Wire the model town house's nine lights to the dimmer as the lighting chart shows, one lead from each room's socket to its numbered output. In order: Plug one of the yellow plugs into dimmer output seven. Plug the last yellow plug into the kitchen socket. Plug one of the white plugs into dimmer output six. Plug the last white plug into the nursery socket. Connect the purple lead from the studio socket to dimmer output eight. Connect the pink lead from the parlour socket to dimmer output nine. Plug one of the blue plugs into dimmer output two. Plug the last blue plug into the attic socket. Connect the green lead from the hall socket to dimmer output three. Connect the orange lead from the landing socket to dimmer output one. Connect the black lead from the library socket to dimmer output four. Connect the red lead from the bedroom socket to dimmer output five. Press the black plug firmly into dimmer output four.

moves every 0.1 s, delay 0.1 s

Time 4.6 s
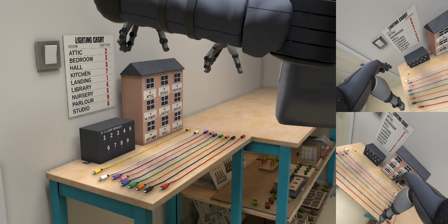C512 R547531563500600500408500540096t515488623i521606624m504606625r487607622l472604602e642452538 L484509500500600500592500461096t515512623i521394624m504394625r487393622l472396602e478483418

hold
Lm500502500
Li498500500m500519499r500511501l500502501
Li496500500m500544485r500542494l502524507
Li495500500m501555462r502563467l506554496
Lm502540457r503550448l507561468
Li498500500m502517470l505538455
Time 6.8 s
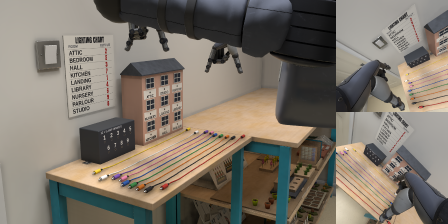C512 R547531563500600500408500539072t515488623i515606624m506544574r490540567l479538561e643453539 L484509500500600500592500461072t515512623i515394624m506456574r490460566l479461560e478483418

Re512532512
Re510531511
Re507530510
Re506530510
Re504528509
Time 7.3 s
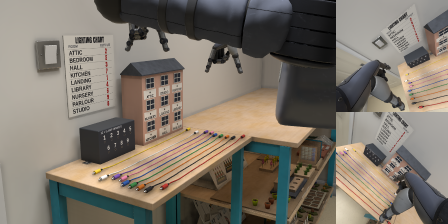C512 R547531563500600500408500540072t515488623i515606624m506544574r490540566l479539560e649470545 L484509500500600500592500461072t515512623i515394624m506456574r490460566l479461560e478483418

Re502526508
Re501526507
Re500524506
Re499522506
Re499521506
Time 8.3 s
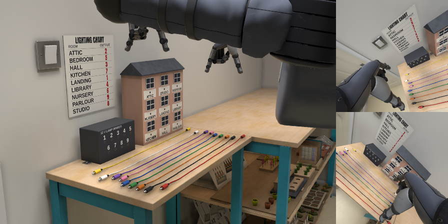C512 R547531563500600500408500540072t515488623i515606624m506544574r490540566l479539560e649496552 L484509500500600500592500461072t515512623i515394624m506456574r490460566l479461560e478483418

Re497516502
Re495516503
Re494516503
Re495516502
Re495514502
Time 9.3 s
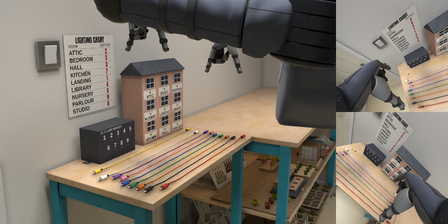C512 R547531563500600500408500540067t515491624i515602625m506544574r490540566l479539560e644512554 L484509500500600500592500461067t515509624i515398625m506456574r490460566l479461560e478483418

R493507497503500499500t500511500i500489500 L497505491498500501500t500489500i500511500e499488491
R490509496503500499500t500511500i500488500 L496507488497500501500t500489500i500512500e499487488
R487511495504500499500t500512500i500488500 L496508485496500502500t500488500i500512500e499486487
R485514494504500498500t500507500i500495500 L494510482495500502500t500488500i500511500e499485485
R484515494505500498500t500508500i500493500m500500499r500500499l500500499 L493511479494500502500t500490500i500512500e498488484
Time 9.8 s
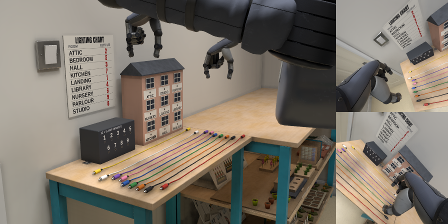C512 R542536561502600506408500540038t515510625i515582625m506544574r490540566l479539560e641510557 L482512494497600494592501461038t515490625i515419625m506456574r490460566l479461560e477477412

R483516493506500498500t499500500i500498500m500500501r500500499 L492512476494500502500t500490500i500511500
R483517491506500498500t500503500i500497500m500500501r499500500 L492514473493500502500t500491500i500505500e497495482
R483517491506500498500t500507499i500492499m500500499r499500500 L491516471492500503500t500500499i500503500e499489481
R484516492506500498500t502520497i502479496m500500497r500500498l500501498 L490517471492500504500t501489498i501515497m500500498r500500498l500500498
R484515492506500497500t500501500i499502500m501500500r501500500l500500501 L491518471492500503500t500497500i500502500m499500500r500501500l500500499
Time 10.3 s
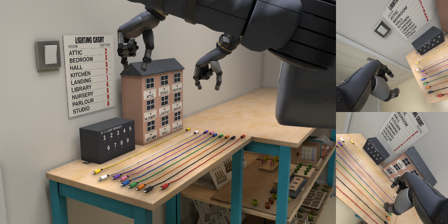C512 R533545557507598516408500540026t515518624i516574625m506544574r490540566l479539559e631502563 L477520479492598482592500461021t515479624i516430626m506456574r490460566l479461560e476472403

R483514492506500497500t500494501i499509501m500500501 L491520469491500503500t501487498i501511497m500500499r500500499l500500499
R483513492507500498500t499490501 L490520466491500504500t499502501i499493501m500500501r500500501l500500501e496502482
R486510491507500498500 L491520465491500504500
R489507490506500497500 L491520466491500504500e501493483
R490506489506500497500e468489504 L491521467491500503500e502491484
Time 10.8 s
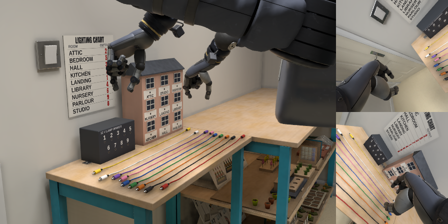C512 R524552553512595528408500540030t515516624i515578625m506544574r491540566l479539560e613494569 L472531460485593466592500460015t515474624i515432625m506456574r490460566l479461559e474474393

R490505489507500497500 L490519467491500504500
R490504487508500497500 L489520466491500504500
R490505485509500496500 L489521465491500503500
R489504484509500496500 L490520466492500503500e498506485
R489504485509500496500 L491520468492500504500
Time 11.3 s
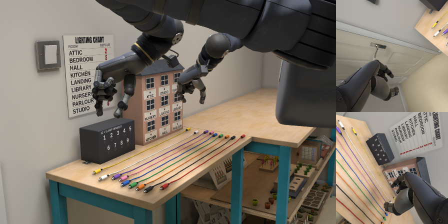C512 R519555547518589542408500540030t515516624i515578625m506544574r491540566l479539560e593489570 L466542440479584451592500460017t515475625i515431625m506456574r490460566l479461560e473474383

R491504485509500496500 L492520470492500503500
R491503485510500496500 L493519472493500503500
R490502486510500496500 L494516474493500503500
R491502487508500496500 L495514476494500503500e501504492
R492503488507500496500e468497485 L495511479495500503500
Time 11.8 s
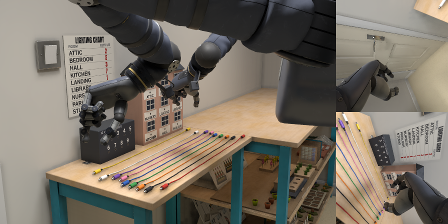C512 R514556539524579557408500540030t515516624i515578625m506544574r491540566l479539560e568486565 L461552424474575440592500460017t515475625i515431625m506456574r490460566l479461560e472478376

R493503490507500497500 L495509483495500502500
R494502491506500498500 L496508487496500501500
R495502492505500498500 L497508490497499501500
R496501494504500498500 L499505493
R498501497 L499502497499500501500
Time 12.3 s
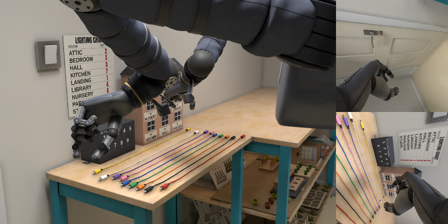C512 R510557534528570565408500540030t515516624i515578625m506544574r491540566l479539560e554486558 L459557416472570434592500461017t515475625i515431625m506456574r490460566l479461560e472480373

hold
L500500500
hold
hold
B500500499
B500500495
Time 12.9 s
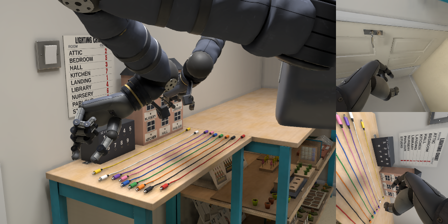C512 R510557534529570566408500540030t515516624i515578625m506544574r491540566l479539560e552487557 L459557415471569434592500461017t515475625i515431625m506456574r490460566l479461560e472481373

B500500489
B500500481
B500500474
L501500501 B500500468
R501500500 B500500463
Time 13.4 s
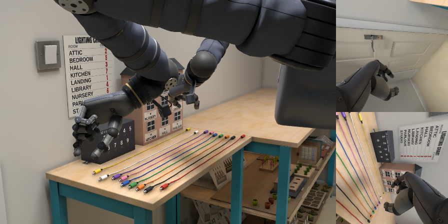C512 R516557538532569564411500545030t515516624i515578625m506544574r491540566l479539560e559487558 L458557422468569436590500456017t515475625i515431625m506456574r490460566l479461560e469481379

R501500500 L500500501 B500500457
B500500451
R501500501 B500500445
B500500441
B500500437
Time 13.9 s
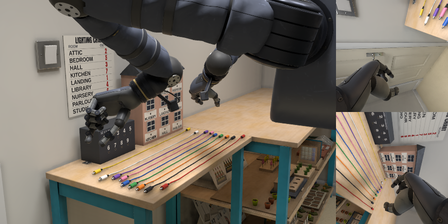C512 R536557550543569558420500560030t515516624i515578625m506544574r491540566l479539560e582487562 L459557446457569442581500441017t515475625i515431625m506456574r490460566l479461560e463481401

B500500432
B500500428
R501500500 L501499500500501500500 B500500425
B500500423
L501500500 B500500421
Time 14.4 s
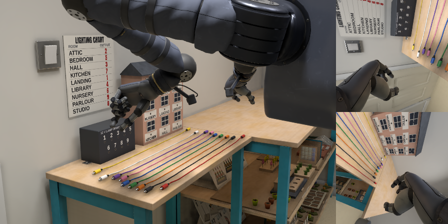C512 R570557560557570544438500579030t515516624i515578625m506544574r491540566l479539560e618487560 L468557480443569456562500421017t515475625i515431625m506456574r490460566l479461560e460481436

B500500419
L500500500 B500500418
B500500417
B500500417
B500500418
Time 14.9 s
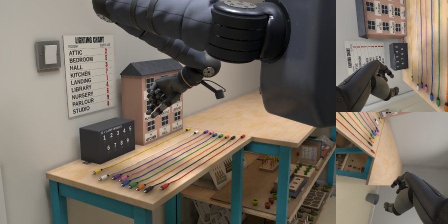C512 R611557560567570525466500594030t515516624i515578625m506544574r491540566l479539560e657487545 L490557516432569476534500406017t515475625i515431625m506456574r490460566l479461560e468481476

B500500419
B500500420
B500500422
B500500425
B500500429
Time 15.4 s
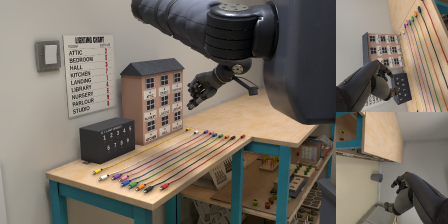C512 R650557547572570503496500600030t515516624i515578625m506544574r491540566l479539560e689487519 L521557542428569498504500400017t515475625i515431625m506456574r490460566l479461560e488481511

B500500433
B500500437
B500500441
B500500446
B500500451
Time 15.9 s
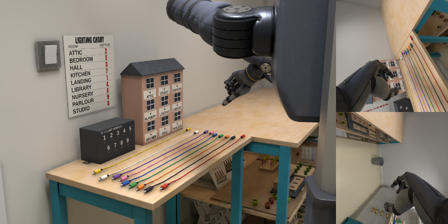C512 R678557528570570484522500598030t515516624i515578625m506544574r491540566l479539560e708487491 L552557556430569516478500402017t515475625i515431625m506456574r490460566l479461560e512481535

B500500457
L499500500 B500500463
R499499501 B500500469
L498500500 B500500476
B500500483
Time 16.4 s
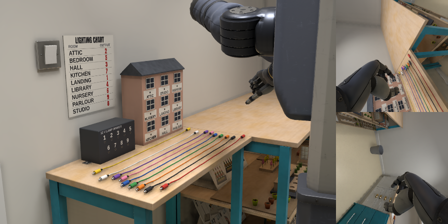C512 R693557513567570473537500593030t515516624i515578625m506544574r491540566l479539560e716487471 L573557560433569527463500407017t515475625i515431625m506456574r490460566l479461560e530481546

R498500501 L499500500500499500500 B500500489
hold
B506500499
B517500500
B529500500
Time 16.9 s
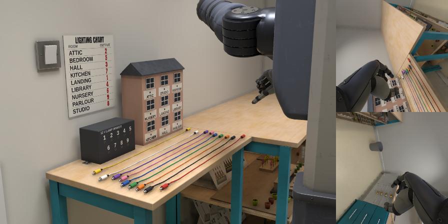C512 R695557510566570471540500591030t515516624i515578625m506544574r491540566l479539560e718487468 L577557561434569529460500408017t515475625i515431625m506456574r490460566l479461560e535481549

B540500500
R502502503 B550500500
B557500500
B560500500
B561500500
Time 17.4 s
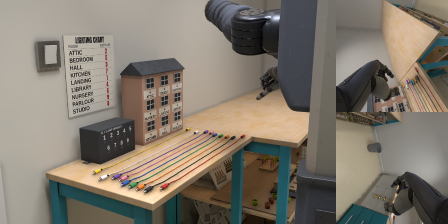C512 R705557531566570471540500591030t515516624i515578625m506544574r491540566l479539560e728487489 L587557583434569529460500408017t515475625i515431625m506456574r490460566l479461560e544481570

B560500500
B557500500
B550500500
L499499498 B540500500
B529500500
